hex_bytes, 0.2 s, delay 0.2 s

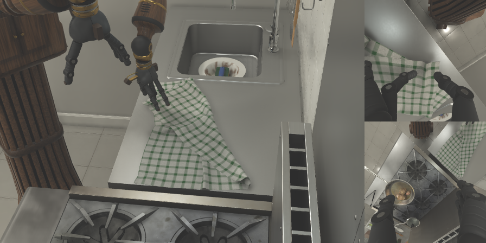R -236 642 984, 0 100 0, 80 0 60, 126, tips 0 -75 145, 23 74 147, 0 74 147, -23 74 147. L -184 1151 1543, 2 100 5, -59 -3 81, 34, tips 0 27 145, 23 -103 129, 0 -25 147, -23 -103 129. Camera 1225, -3 64 77, 100 4 0

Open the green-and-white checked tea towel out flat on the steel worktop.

800800800800800800000800800800800800800800800800800800800804803803800800800DEB8007D180080080080080082F800800800800
